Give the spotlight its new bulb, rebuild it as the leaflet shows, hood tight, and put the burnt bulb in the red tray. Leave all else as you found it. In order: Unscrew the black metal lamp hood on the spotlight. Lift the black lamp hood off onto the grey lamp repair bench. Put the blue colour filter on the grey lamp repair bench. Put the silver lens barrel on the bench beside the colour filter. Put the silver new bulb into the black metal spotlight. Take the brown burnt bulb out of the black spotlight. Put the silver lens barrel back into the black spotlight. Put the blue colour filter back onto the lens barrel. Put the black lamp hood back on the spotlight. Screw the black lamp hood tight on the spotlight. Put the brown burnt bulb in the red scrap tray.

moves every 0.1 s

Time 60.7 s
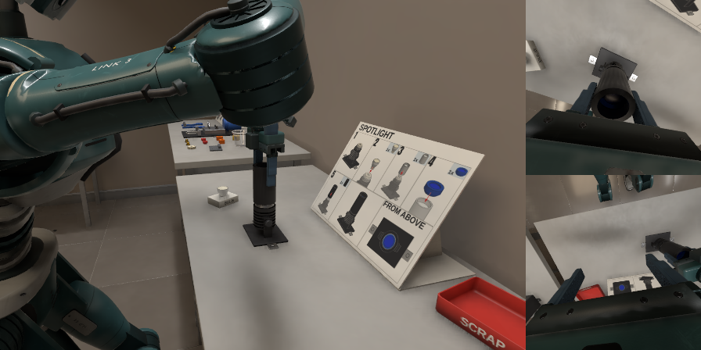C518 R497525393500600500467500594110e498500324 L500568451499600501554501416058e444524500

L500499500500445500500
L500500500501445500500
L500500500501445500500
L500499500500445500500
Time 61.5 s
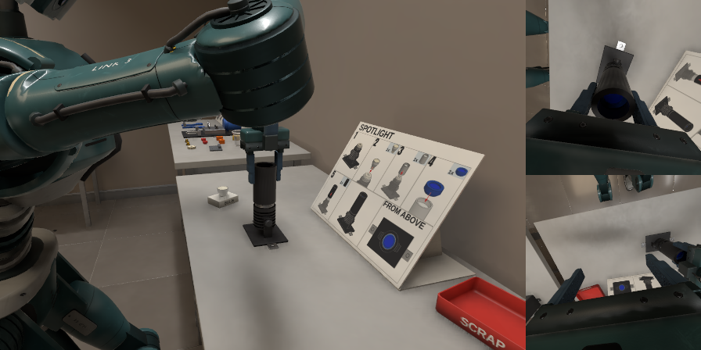C518 R497525393500600500467500594110e498500324 L500568451500600499593501536058e444527500

hold
hold
L500499500500500500500
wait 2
L500499500
hold
L500499500
hold
L500499500
L500499500
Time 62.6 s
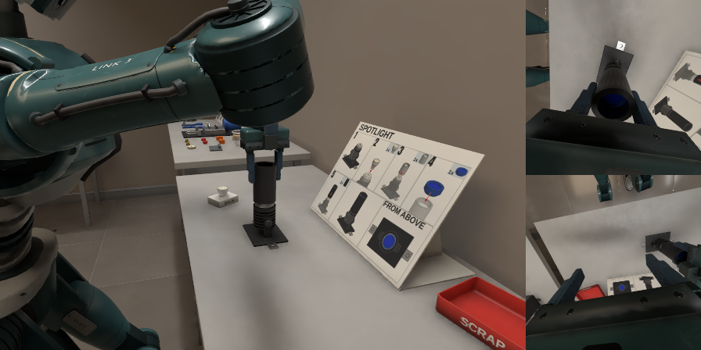C518 R497525393500600500467500594110e498500324 L500567451500600499594501535058e444527500

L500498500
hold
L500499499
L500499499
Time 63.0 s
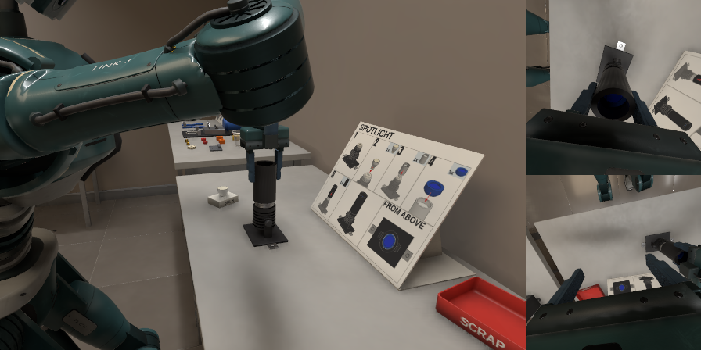C518 R497525393500600500467500594110e498500324 L500567451500600499594501535058e444526500

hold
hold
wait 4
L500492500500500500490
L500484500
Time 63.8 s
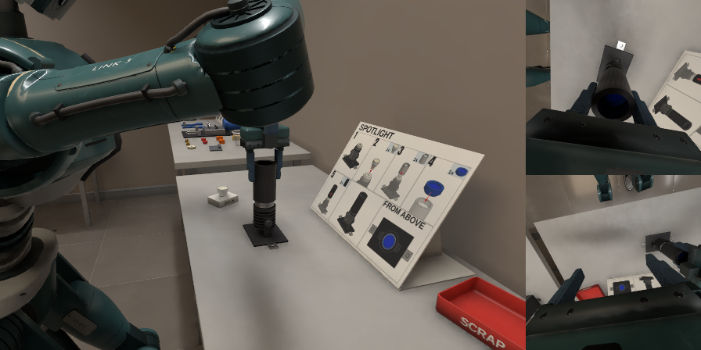C518 R497525393500600500467500594110e498500324 L500566451500600499594501535058e445526500

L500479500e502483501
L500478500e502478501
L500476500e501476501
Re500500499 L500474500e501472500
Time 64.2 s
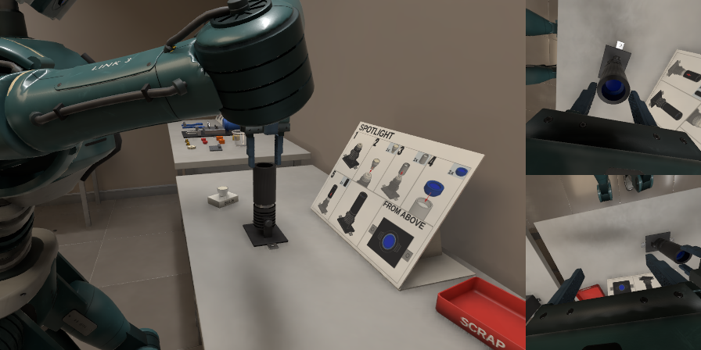C518 R497525393500600500467500594110e498499324 L500556451500600499594501535052e445517500

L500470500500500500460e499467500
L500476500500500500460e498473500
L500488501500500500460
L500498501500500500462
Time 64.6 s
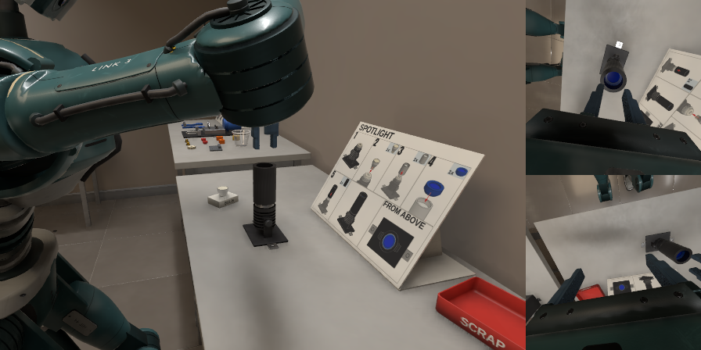C518 R497525393500600500467500594110e498500324 L500546451500600499594500535029e445507500

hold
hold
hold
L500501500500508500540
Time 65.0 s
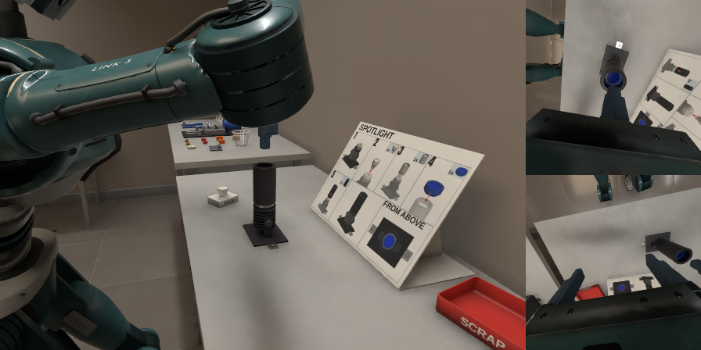C518 R497525393500600500467500594110e498500324 L500547451500600499594500535000e445507500

L500503500500515500540
L500504500500518500540
L500505500500519500540
L500505500500518500540
